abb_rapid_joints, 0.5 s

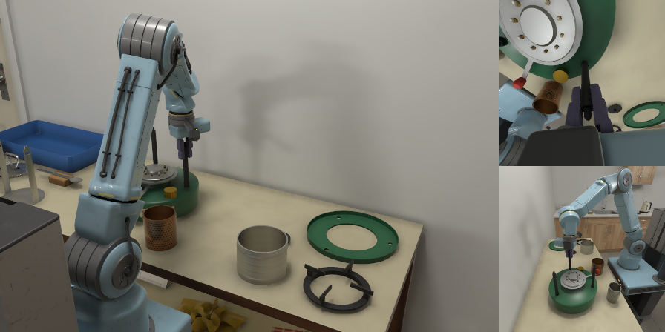R joints 4 22 26 104 -29 66 -57, 510 127 169, 0 0 -100, 91 -41 0, 12. Torso joints 455. Camera -472 -569 668, 81 41 -41, 46 -89 1
MoveAbsJ [3.6,22.4,25.6,103.8,-29.5,66.1,-57.3], vmax, fine, tool0;
g_MoveTo 12.2;
Set_torso [455.2];

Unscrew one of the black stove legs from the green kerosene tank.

MoveAbsJ [13.3,24.5,38.1,103.9,-36.2,67.6,-113.7], vmax, fine, tool0;
g_MoveTo 0.0;
